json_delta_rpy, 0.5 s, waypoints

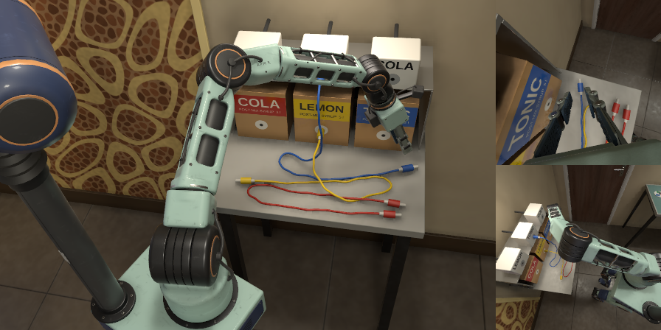R 688 -134 946, 29 -25 -92, -60 -80 3, 32. Base. Camera -242 -425 1960, 49 44 -75, 58 -81 -10

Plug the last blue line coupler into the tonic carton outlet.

{"arm": {"position": {"x": 13.3, "y": -13.4, "z": -81.6}, "rotation": {"roll": -0.1, "pitch": -3.1, "yaw": -9.0}}, "base": {"forward": 0.2, "left": 0.0, "turn_left": 0.0}}
